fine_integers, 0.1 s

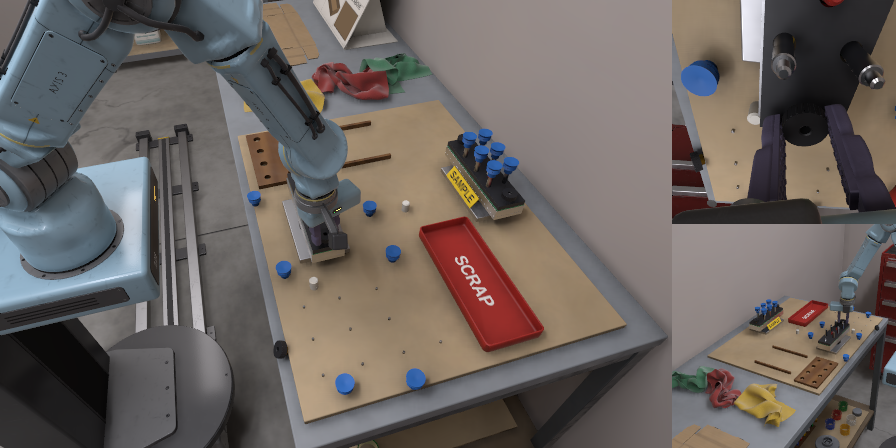R 473 -103 95, 0 0 -100, 94 33 0, 26. Base. Camera 368 -617 683, 18 66 -73, 96 -27 -2
47265,-10274,9464,18171,25613,10,2623,0,0,0

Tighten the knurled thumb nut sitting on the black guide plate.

47167,-10298,9464,18615,25292,9,1671,-2,-17,0
